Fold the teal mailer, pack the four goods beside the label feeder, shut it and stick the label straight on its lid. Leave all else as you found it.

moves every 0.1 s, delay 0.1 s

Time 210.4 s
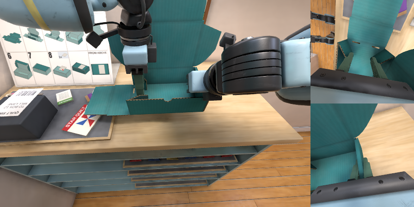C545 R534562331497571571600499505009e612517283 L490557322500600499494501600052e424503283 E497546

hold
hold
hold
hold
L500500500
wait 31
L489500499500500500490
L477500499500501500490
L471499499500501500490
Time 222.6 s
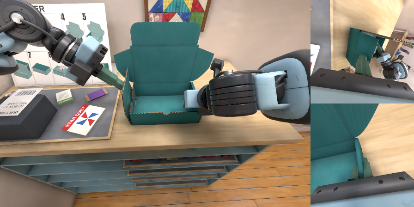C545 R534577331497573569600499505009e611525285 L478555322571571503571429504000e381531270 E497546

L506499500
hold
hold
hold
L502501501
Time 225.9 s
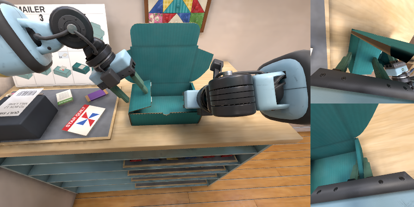C545 R534578331497573569600499505009e611525285 L486566323548588502588452505059e395525280 E497546

L502505500500500510500
L502505500499500509496
L501505500499500509500
L500505501499500510500
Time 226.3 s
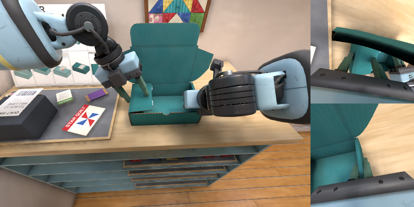C545 R534578331497573569600499505009e611525285 L487567323535594502594465505055e401520282 E497546

L500504501500500510500
L501504500500500508500
L500503500
hold
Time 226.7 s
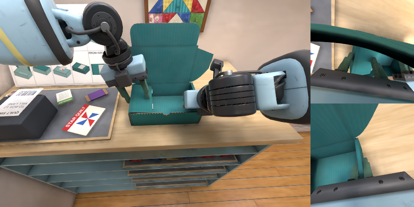C545 R534578331497573569600499505009e611525285 L487569323523597501597477505055e407518284 E497546

L499500500500500501500
L500500500
hold
hold
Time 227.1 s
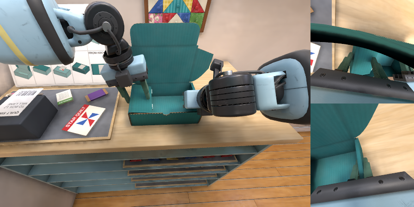C545 R534578331497573569600500505009e611525285 L487569323522598501597478505055e408517284 E497546

L500501500500500500496
L500502500500500503500
L501503500500500506500
L502504500499500508500e516491503
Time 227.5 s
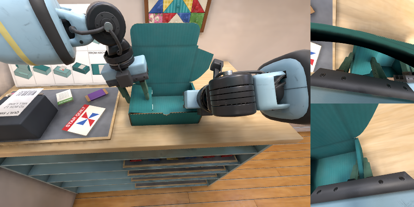C545 R534578331497573569600499505009e611525285 L487569323519598501598481505051e408517285 E497546

L501504500499500508496
L501504500500500508500
L501504500500500507500
L501505500499500507500
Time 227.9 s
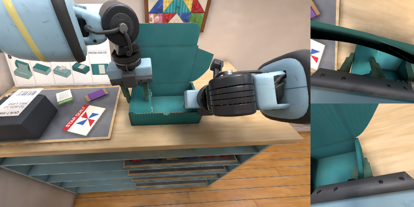C545 R534578331497573568600499505009e611525285 L487570323507600501600493506048e414514286 E497546

L500505500499500506495
L500505500500500504500
L501506500
L501506499
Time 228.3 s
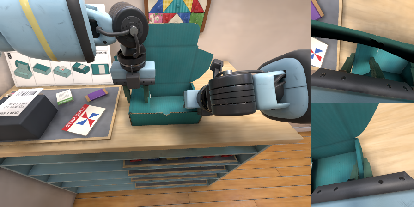C545 R534578331497573568600499505009e611525285 L486571323499600500600501506044e419512287 E497546

L501507500500500499494
L500506502502500499500
L501506505505500499500
L501505507507500500500
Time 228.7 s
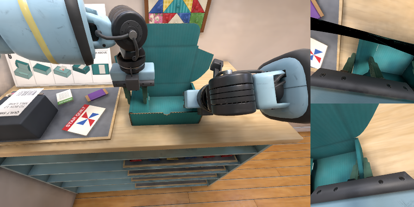C545 R534578331497573568600499505009e611525285 L486573324499600502600500505039e418513287 E497546

L500504507508500500493
L499504507510500500500
R500500501500500500500 L501500499498500500500
L501499497
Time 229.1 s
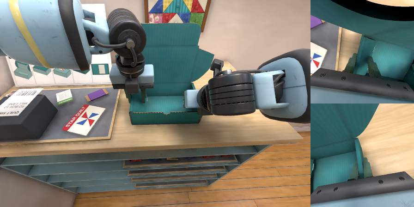C545 R534578331498574568600499504009e611525285 L485573326498599513600501505033e416512286 E497546

hold
hold
hold
R500500500
